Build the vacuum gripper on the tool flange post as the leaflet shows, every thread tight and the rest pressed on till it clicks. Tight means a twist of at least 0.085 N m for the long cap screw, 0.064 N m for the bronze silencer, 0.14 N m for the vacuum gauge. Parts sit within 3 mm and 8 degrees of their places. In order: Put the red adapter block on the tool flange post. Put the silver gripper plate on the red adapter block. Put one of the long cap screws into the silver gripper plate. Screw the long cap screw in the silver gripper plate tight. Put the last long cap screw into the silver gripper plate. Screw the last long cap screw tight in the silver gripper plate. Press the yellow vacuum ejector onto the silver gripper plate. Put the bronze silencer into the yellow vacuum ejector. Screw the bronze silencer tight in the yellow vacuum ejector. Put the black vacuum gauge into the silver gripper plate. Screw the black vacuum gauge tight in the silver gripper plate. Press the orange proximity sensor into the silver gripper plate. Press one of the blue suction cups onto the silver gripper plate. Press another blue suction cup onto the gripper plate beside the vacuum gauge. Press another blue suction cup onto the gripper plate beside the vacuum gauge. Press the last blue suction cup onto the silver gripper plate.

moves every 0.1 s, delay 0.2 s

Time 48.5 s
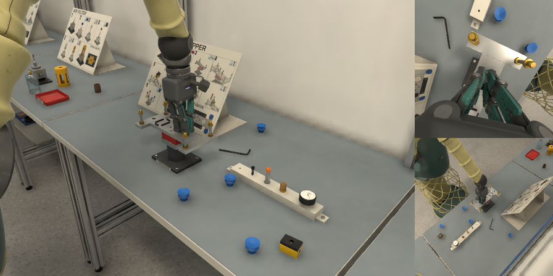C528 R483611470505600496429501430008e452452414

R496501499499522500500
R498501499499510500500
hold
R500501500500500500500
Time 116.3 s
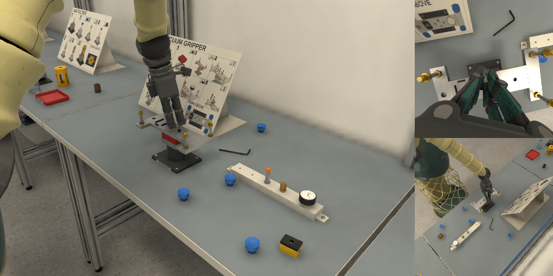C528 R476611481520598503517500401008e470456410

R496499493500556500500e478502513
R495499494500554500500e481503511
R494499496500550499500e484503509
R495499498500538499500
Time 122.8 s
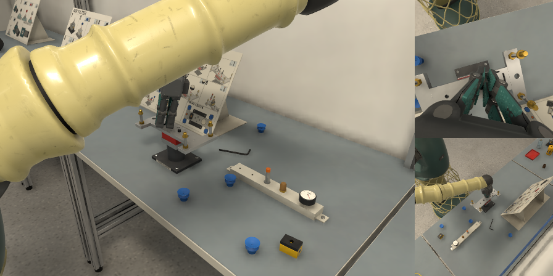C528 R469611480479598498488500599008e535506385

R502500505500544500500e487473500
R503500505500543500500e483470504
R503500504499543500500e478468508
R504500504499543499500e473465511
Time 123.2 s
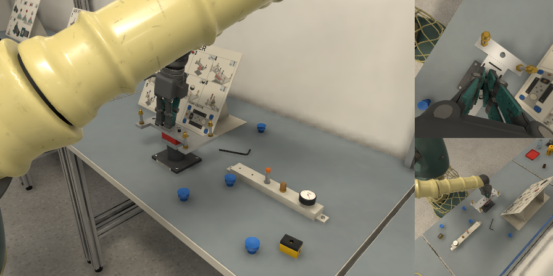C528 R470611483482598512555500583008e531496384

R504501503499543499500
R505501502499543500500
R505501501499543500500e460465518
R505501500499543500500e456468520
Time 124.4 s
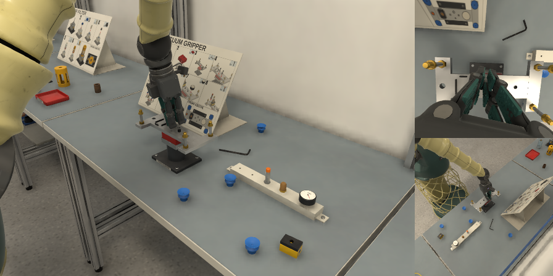C528 R476611482518598508540500408008e479458407

R498500493499556499500e471500516
R497500493500556499500e475501514
R495500494500554499500e479502512
R495501495500552499500e482502511
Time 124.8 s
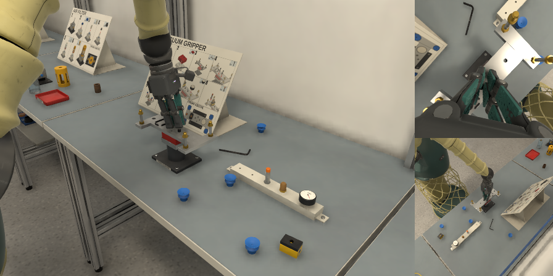C528 R476611479518598490456499410008e466457414

R495501497500541499500e477501511
R496501498499526499500e476501510
R498501499499514499500e484501506
hold
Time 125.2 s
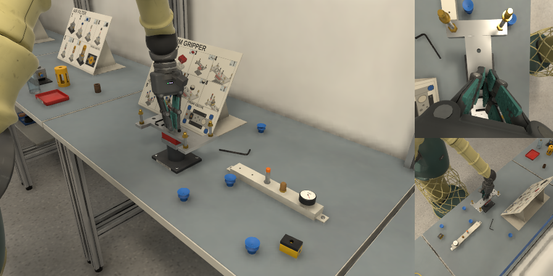C528 R474611477507598481406500465008e457457418

hold
R500501499500499500514
R500501500500497500508
R501501500499491500500
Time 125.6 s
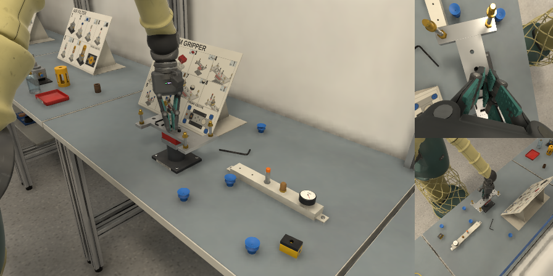C528 R474611477505598480403500477008e453458419

R501501501499483500500
R503500502500469500500
R504499503500456500500e512497493
R504499504500449500500e517497490
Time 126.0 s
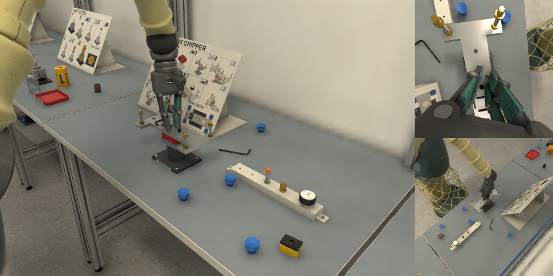C528 R474611477508598481407500464016e454457419

R504499505500446500500e518497489
R502500506500445500500e521497488
R501500507500446500500e525498487
R499500507500446500500e530501484
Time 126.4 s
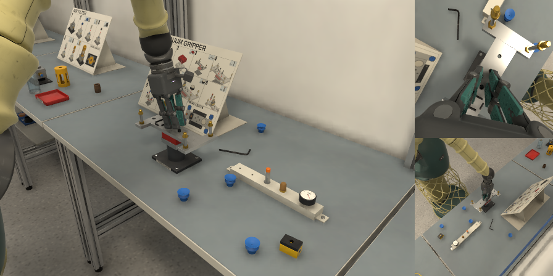C528 R476611479519598491456500410016e460456415

R499500507500446500500e536503482
R498500506500446500500e542507480
R496500505501447500500e549512478
R495500504501449501500
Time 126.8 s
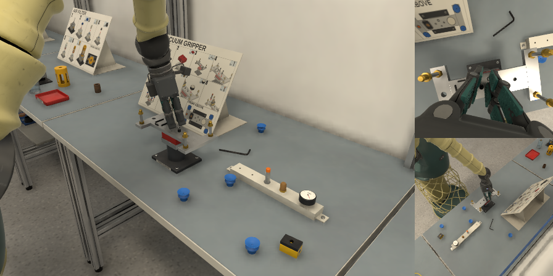C528 R476611482519598507538499407016e474457408

R495500503500450501500
R495500502500452500500e554529476
R494501501500454500500e552533477
R495501501500463500500e542530482
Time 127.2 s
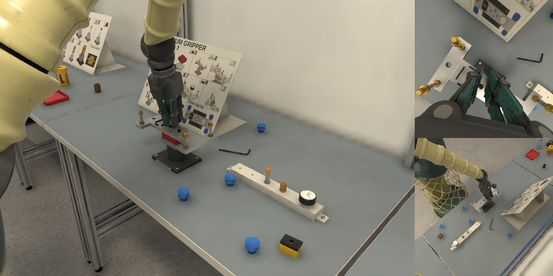C528 R474611484508598519593500463016e497464398

R496501500500474500500
R497501500500485500500
hold
R499501500500499501500
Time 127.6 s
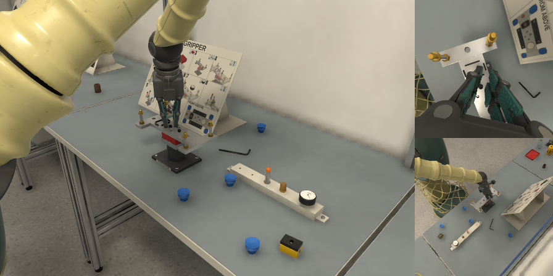C528 R472611484497598520598500519016e514476391

hold
hold
R499502499500501500484
R499502499500502500500
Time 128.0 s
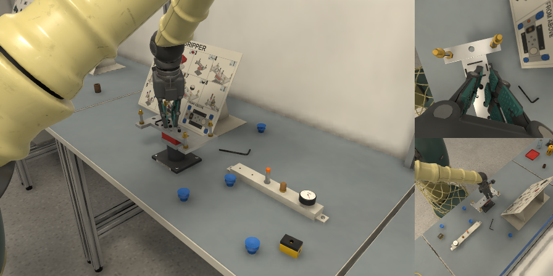C528 R472611484495598520597500524016e516478390

R500502500500508500500
R501501500500516500500
R503501500500528500500e471478513
R504501499500539500500e459471518
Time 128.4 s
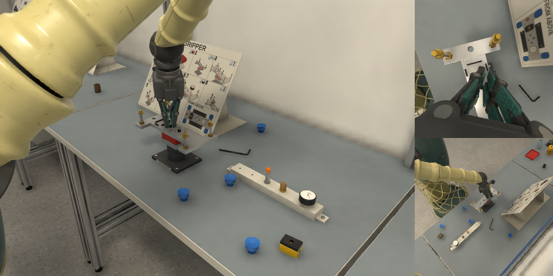C528 R472611484496598520598500519008e514476391

R505501498500545499500e450470523
R506502497499549499500
R505502496499551500500
R505502495500553500500e445482525
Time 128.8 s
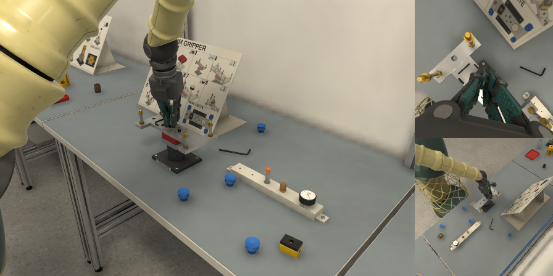C528 R474611484507598520594500466008e498465398

R504502494500555499500e449488524
R502502493499556499500e454493522
R501502493499556499500e459497521
R500502493500556499500e466499518
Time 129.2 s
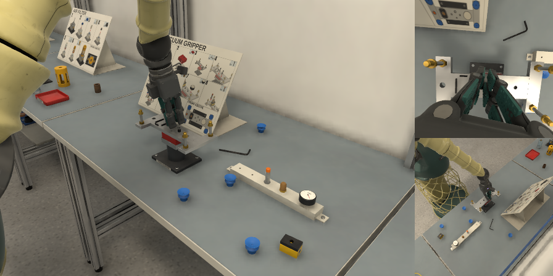C528 R476611482518598509541501409009e476457407

R499502493500556499500e471501517
R497502493500555499500e475503515
R496502493500554499500e480503512
R496502494500553500500e483504511
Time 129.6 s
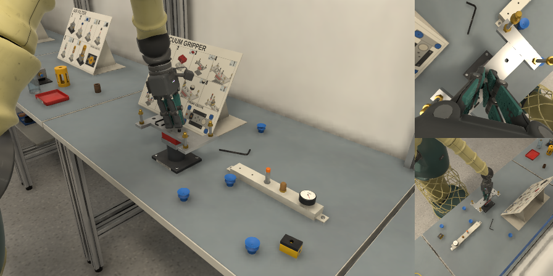C528 R476611479519598492459500409008e462456415

R495502495499544500500e487503508
R496501496499530499500e486502507
R497501497499517499500e486501506
R498501497499507500500
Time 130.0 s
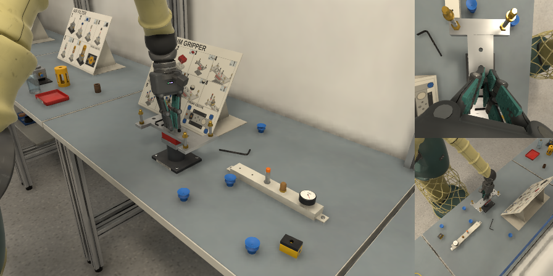C528 R474611478507598481408500462009e456457418

R499501498499502500500
hold
hold
R499501498499500500514
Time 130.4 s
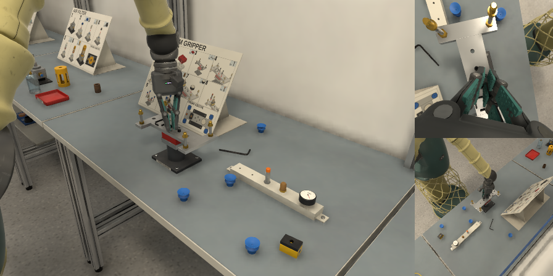C528 R474611477505598480403500477008e453457420

R499501498499500500510
hold
hold
R500500499
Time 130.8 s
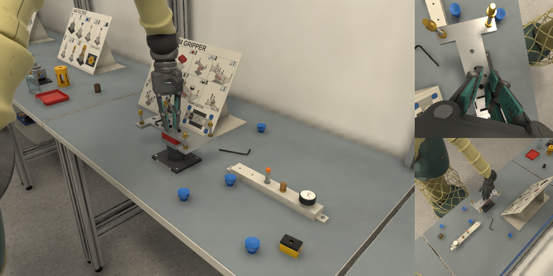C528 R473611477505598480403500477019e452457420

R500496499
R502489498500499500500
R504480495501498500500
R511477487501497500500
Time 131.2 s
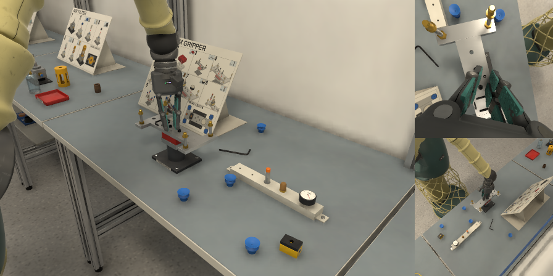C528 R473610477505598480403500477018e452457419

R520478475501496500500
R528482465501495501500e520481467
R534487459502493501500e526482463
R537491456502492501500e528485462
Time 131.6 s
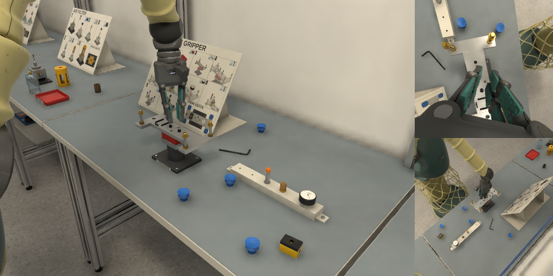C528 R478601471506598481404500472018e454450410

R537494454502491501500e528487462
R537498453502490501500e529490461
R537501451502489501500e530493459
R537502451502489501500e531495458
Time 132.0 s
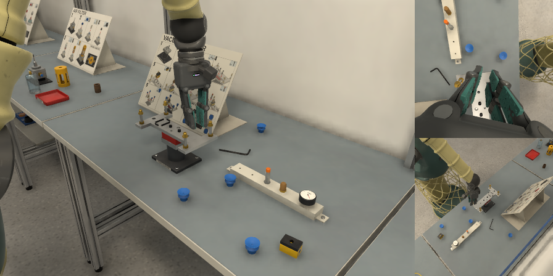C528 R494597451506599486408500461018e467443393

R538504451502489501500e532498457
R538506452502489501500e533501456
R538508453502489501500e533504456
R538509453502489501500e532507455
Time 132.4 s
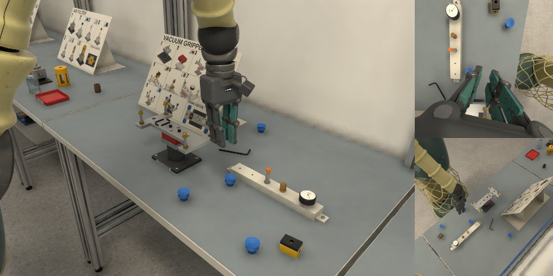C528 R511598429505599491416499446018e482441373

R536511452502490501500e531510453
R535513453502490501500
R536515454502490501500
R534519457501492501500e528519460
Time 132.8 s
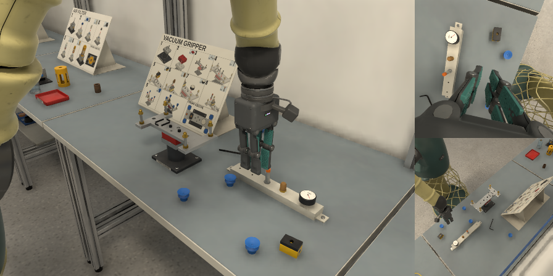C528 R528602408503600496426500433018e497444351

R531523461500493501500e528522466
R527526468500494501500
R521526476500495500500
R514525485500497500500
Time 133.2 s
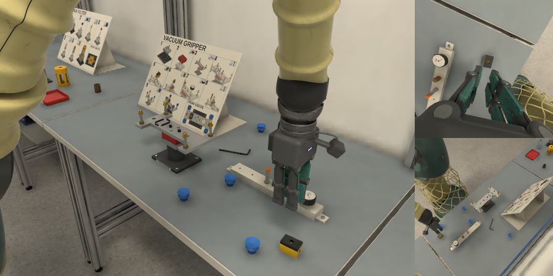C528 R542611389501600499436500423018e510453332

R507523493500498500500
R503518497e510510510
R501512499e506506508
R500506500e503503506
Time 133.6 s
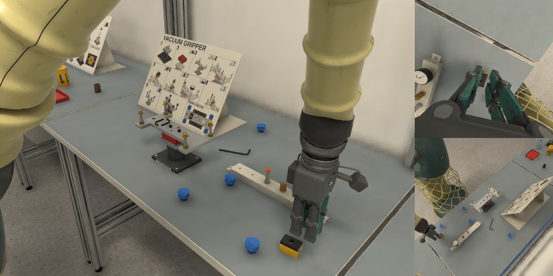C528 R549623382499600500441500420018e519461329

R500502500e501501503
Re500500501
hold
R499500500
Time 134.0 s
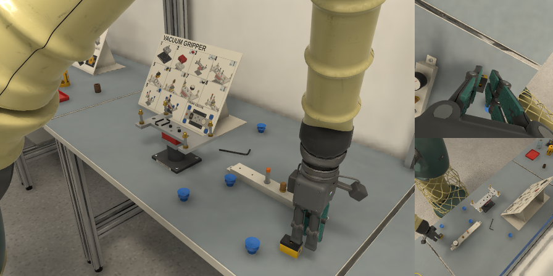C528 R549626381500600500441500420018e521463331

hold
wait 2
R498500502500500500532
R496501504
R493503506
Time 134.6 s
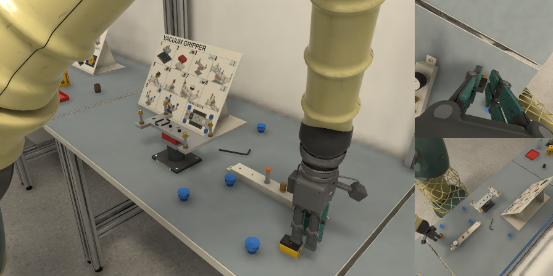C528 R549626381500600500441500420018e521463332

R490505508
R489509508
R490512508e503504520
R493515504500501500500e505507517
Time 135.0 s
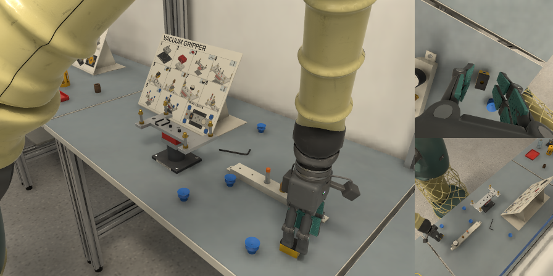C528 R546628384500600500441500420050e520463337

R497515501e506509513
R499511499
R500506500
R499503500
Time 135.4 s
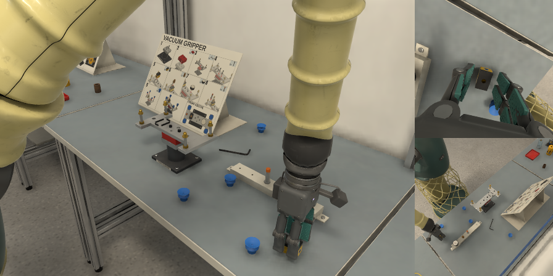C528 R544634386500600499440499420050e522466345

hold
hold
R500499500
hold
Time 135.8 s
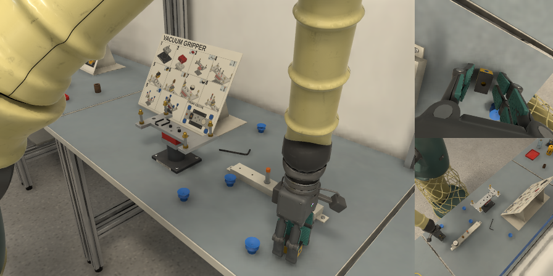C528 R544636386500600500440500420050e523467346

hold
R499499500500500500460
R499499500500500500460
R500500500500500500460
R500500500500500500470
hold
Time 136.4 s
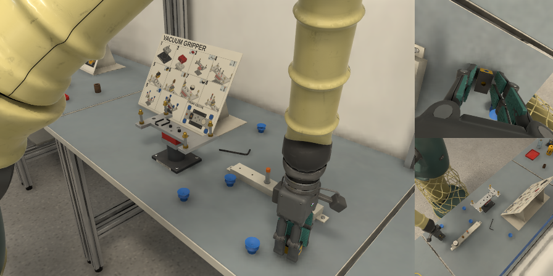C528 R544636386500600500440500420029e523467346

R500496501
R499491501
R496483504500498499500
R493475508500496500500e489486486
